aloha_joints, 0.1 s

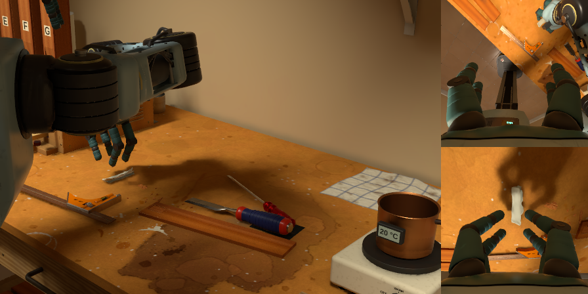R joints 88 31 -100 65 -87 79 -13, 587 -212 940, 0 0 -100, -69 -73 0, 31, tips 18 -23 131, 19 24 131, -19 24 132, -19 -23 131. L joints 133 -13 -114 42 -38 101 -38, 470 -71 1258, 0 0 -100, 0 -100 0, 112, tips 19 66 131, 19 -66 131, -19 -66 131, -19 66 131. Torso joints 743. Camera -824 -377 1496, 93 -5 -36, -5 -100 1
[2.317, -0.229, -1.987, 0.740, -0.671, 1.765, -0.671, 1.00, 0.019, 0.066, 0.131, 0.019, -0.066, 0.131, -0.019, -0.066, 0.131, -0.019, 0.066, 0.131, 1.538, 0.545, -1.750, 1.136, -1.514, 1.375, -0.223, 0.28, 0.018, -0.023, 0.131, 0.019, 0.024, 0.131, -0.019, 0.024, 0.132, -0.019, -0.023, 0.131, 0.743]

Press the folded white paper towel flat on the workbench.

[2.317, -0.227, -1.987, 0.742, -0.671, 1.764, -0.671, 1.00, 0.019, 0.066, 0.131, 0.019, -0.066, 0.131, -0.019, -0.066, 0.131, -0.019, 0.066, 0.131, 1.543, 0.556, -1.748, 1.132, -1.510, 1.385, -0.171, 0.28, 0.018, -0.023, 0.131, 0.019, 0.024, 0.132, -0.019, 0.023, 0.132, -0.019, -0.023, 0.131, 0.743]
